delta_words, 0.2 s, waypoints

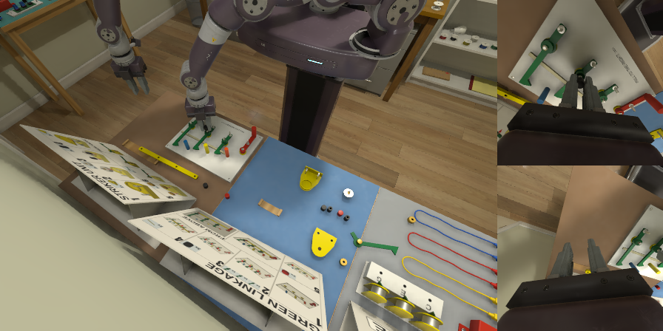R -417 587 709, 1 100 0, 100 -1 -1, 30. L -178 664 593, 0 100 0, 100 0 6, 15. Base. Camera 727, -2 85 53, 100 3 0

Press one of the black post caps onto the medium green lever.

R right 0 tipaway 0 L down 2 close 15 B500500500
